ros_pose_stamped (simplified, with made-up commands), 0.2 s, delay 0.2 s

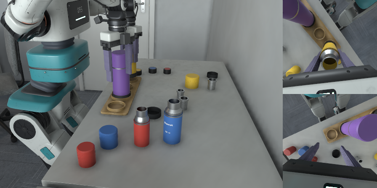R 330 -119 168, 0 0 -100, 50 86 0, 92. L 299 214 128, 0 0 -100, -88 48 0, 67. Base. Camera 552 -970 501, -15 89 -43, 99 16 0
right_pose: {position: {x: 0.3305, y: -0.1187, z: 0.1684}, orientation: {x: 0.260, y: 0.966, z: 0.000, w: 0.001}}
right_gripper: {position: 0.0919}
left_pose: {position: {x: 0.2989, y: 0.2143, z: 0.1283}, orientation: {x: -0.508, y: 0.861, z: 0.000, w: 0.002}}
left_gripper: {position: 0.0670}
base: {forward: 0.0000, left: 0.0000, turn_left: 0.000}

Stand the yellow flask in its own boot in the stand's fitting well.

right_pose: {position: {x: 0.3307, y: -0.1186, z: 0.1684}, orientation: {x: 0.260, y: 0.966, z: 0.000, w: 0.002}}
left_pose: {position: {x: 0.2982, y: 0.2124, z: 0.1233}, orientation: {x: -0.508, y: 0.862, z: 0.000, w: 0.001}}
left_gripper: {position: 0.0569}
base: {forward: -0.0001, left: 0.0000, turn_left: 0.000}
